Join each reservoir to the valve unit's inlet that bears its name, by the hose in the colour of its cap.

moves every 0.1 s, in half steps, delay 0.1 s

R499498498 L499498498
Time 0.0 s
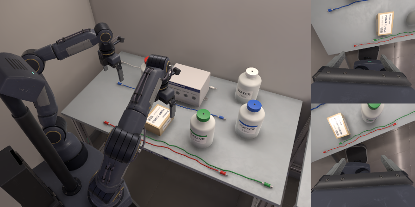C547 R498703427500600500571500430110e471659355 L440705487500600500571500430110e369657458

R499494498 L499494498
R497484499e501484502 L499484498e500484500
R497468499e500466500 L497468499e500466500
R497454499e500456500 L496454497e500456500
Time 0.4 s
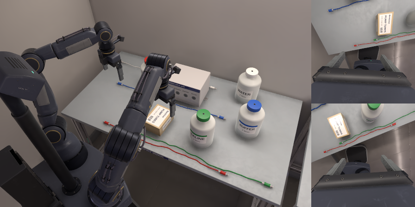C547 R498701427500600500571500430110e471658355 L441702487500600500571500430110e369656458

R499446498e501458502 L496446497e503458501
R499450498e501458502 L499448498e503458501
R497454499e501458502 L499454498e503458501
R497454499e501458502 L499456498e503458501
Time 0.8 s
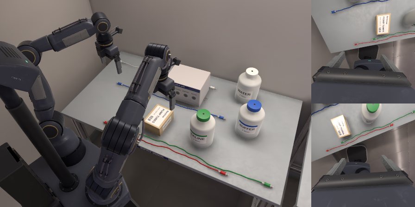C547 R498690427500600500571500430110e471649355 L440692487500600500571500430110e369647458

R499458498e500458500 L499458498e500458500
R499458498e500456500 L499456498e500456500
R498456497e500456500 L497456499e500456500
R496458497e500458500 L497460499e500458500
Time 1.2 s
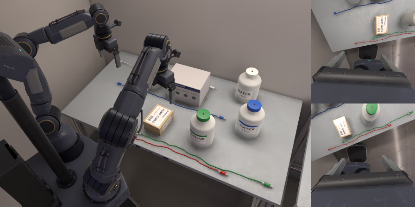C547 R498681427500600500571500430110e471639355 L441682487500600500571500430110e369638458

R497468499e499458498 L497468499e498458501
R497484499e502472499 L499484498e498472501
hold
hold
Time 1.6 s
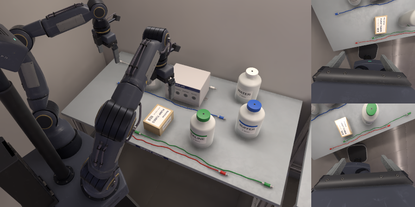C547 R498676427500600500571500430110e471631355 L440678487500600500571500430110e369630458

hold
hold
R499498498504500495500 L499498498503500496500
R500498500509500491500 L500498500508500493500
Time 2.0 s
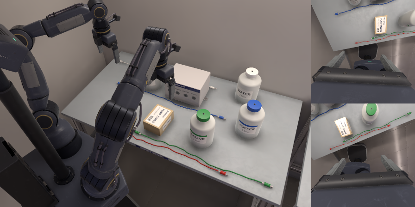C547 R498676427500600500571500430110e471631355 L441678487500600500571500430110e369630458

R501498502514500488500 L500498500512500489500
R502496503516500484500 L501496502515500485500
R504496503519500480500 L502496503518500483500
R504496503521500479500 L502496503520502482500
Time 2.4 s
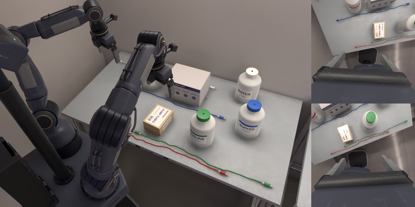C547 R499676428510599510571500430110e468631350 L441677488509599509571500430110e364630457

R504498503520500482500 L501498502518502483500
R502498503518500483500 L501498502516500484500
R502496503513500486500 L504498503513500486500
R500496500510500490500 L503496501509500491500
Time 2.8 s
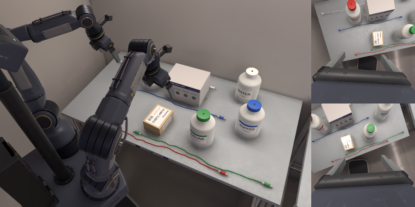C547 R500676429523594523571500430110e462631342 L442677489521595521571500430110e356630454

R500498500506500494500 L500498500504500495500
hold
R499498498502500499500 L497498499502500499500
hold
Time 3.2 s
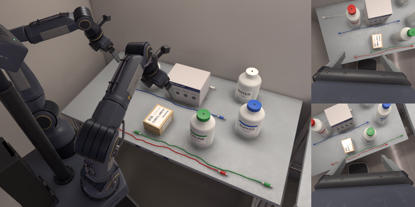C547 R500675429526593526571500430110e461631340 L442677489524594524571500430110e354630454

hold
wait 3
R496498497 L496498497
L495498496
R496498497
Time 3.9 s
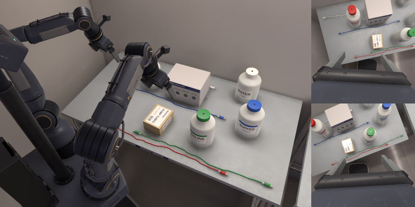C547 R500675429526593527571500430110e460631339 L442677489524594525571500430110e353630453

hold
hold
R500500491500500500460 L496514509500500500460
R500502484500500500460 L494530522500500500460
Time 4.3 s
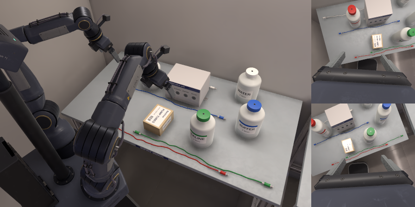C547 R500675429526593527571500430110e460631339 L442677489524594525571500429110e353630453

R501504474500500500460 L491548537500494500460
R502506467 L489560545500488500460
R502506467502494499460 L489566550502478499460
R501504469502488499460 L487566551502470499461
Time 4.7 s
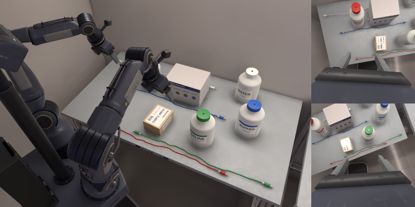C547 R501676423526593527571500430085e458632335 L440688498522594526575500434067e354630454

R501504474502486499460 L487566551502464499500
R502504478502486499473 L488562548503464501500
R500502479503486498500 L489560545503464501500
R500502479503486498500 L487562546502462499500
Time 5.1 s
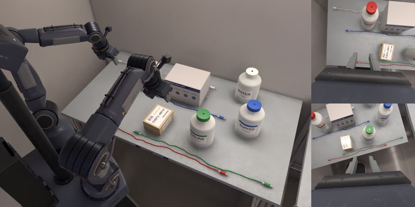C547 R501678418524592531578501438036e454633330 L438702508515594532589501455035e360630456

R500504479503486498500 L487560546502462499500
R500502479503486498500 L486558545503462501500
R500502479502486499500 L488560544503462501500
R500502479502486499500 L488558544502464499500
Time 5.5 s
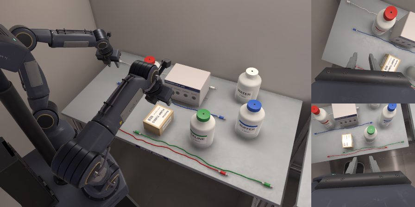C547 R502678414522591536584501446036e450634326 L436716518505593536598502482035e369631461

R500504479503484498500 L487560546502464499500
R498504480503484498500 L486560545503462501500
R498502480502486499500 L487558542503464501500
R500502479502486499500 L488560544504464500500
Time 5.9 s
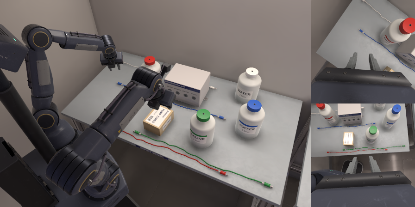C547 R502679410518590540590501456036e447635323 L433729528494593537600502509035e380634466

R500502479503486498500 L486560545502462499500
R500504479503486498500 L488560544502462499500
R498504480503486498500 L488558544503464501500
R498504480502484499500 L488562544503464501500
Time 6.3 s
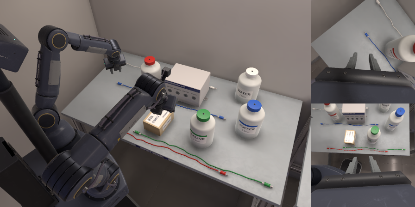C547 R502680406515589544594501466036e445637320 L431742538484592535593502536035e393640473

R500502479502484499500 L487560542502464499500
R500502479503486498500 L488562544502462499500
R499502478503486498500 L488560544503462501500
R498504480502486499500 L487560542503462501500
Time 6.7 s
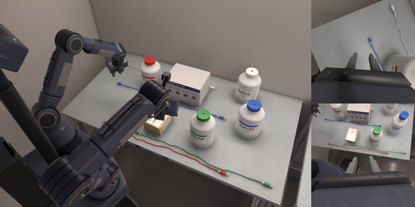C547 R503681402511587547597501476036e444638317 L429755547475592530580502560035e404650481

R500502479502486499500 L488558541503464498500
R499504478503486498500 L488562541502464499500
R500504475503486498500 L488564544503464501500
R501506469502488499500 L487568546503466501500
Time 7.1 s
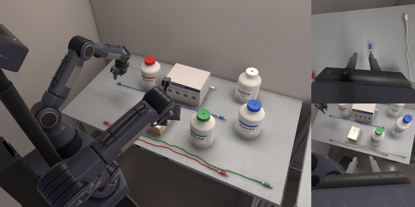C547 R503682398507586550599500487036e443640315 L426768556467592523560501580035e411664489

R501504469500492500500 L490564547502476499500
R501504469 L490560544502486499500
R501504474 L491550537502494499500
R501504481 L494536526
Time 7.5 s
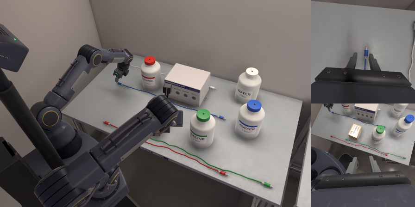C547 R504683392504586551600500492036e442641312 L424782566463591519547501588035e415682497

R499502487 L497520515
L498510508
hold
L499500498
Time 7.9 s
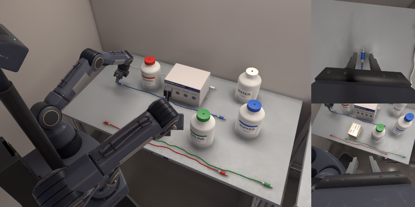C547 R504684390504586551600500492036e441642311 L424786569464591519547500588035e414689500

hold
hold
hold
L497506499
L497518499
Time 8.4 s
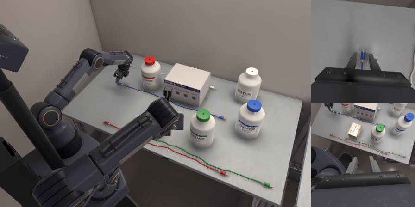C547 R504684390504586550600500492036e441642312 L424786569464591519547500588035e414689500

L496530497
L498534497
L498528497
L496520497
